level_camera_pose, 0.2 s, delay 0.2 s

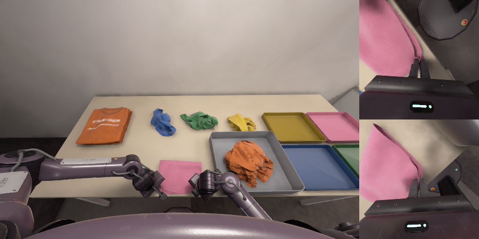R 78 738 146, -13 99 8, 67 15 -73, 5. L -121 740 159, 12 99 9, -69 15 -71, 6. Base. Head 0 50. Camera 761, -1 77 64, 100 1 0
R519685287487599508567515427005 L470685290512599509431515429006 B500500500 E500500

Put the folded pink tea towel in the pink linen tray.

R520679290480598508560519422007 L469679293519598509439519423001
